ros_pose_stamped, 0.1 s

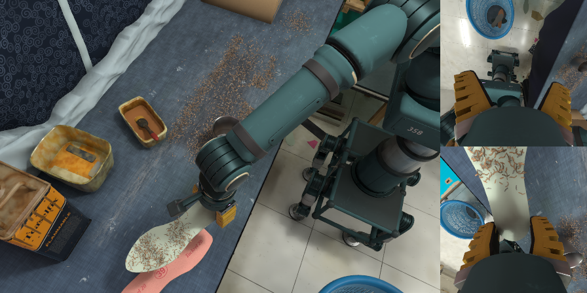R 618 -510 131, 3 -2 -100, -41 -91 0, 50. L 456 -91 429, 0 0 -100, 0 -100 0, 87. Camera 808 -453 747, -46 -15 -87, -43 90 8
right_pose: {position: {x: 0.6179, y: -0.5099, z: 0.1314}, orientation: {x: 0.978, y: -0.210, z: 0.018, w: 0.005}}
right_gripper: {position: 0.0500}
left_pose: {position: {x: 0.4557, y: -0.0911, z: 0.4295}, orientation: {x: 1.000, y: 0.000, z: 0.001, w: 0.000}}
left_gripper: {position: 0.0870}

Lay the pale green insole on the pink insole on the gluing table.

right_pose: {position: {x: 0.6528, y: -0.5158, z: 0.0990}, orientation: {x: 0.987, y: -0.161, z: 0.024, w: 0.006}}
right_gripper: {position: 0.0411}
left_pose: {position: {x: 0.4557, y: -0.0913, z: 0.4292}, orientation: {x: 1.000, y: 0.000, z: 0.000, w: 0.000}}
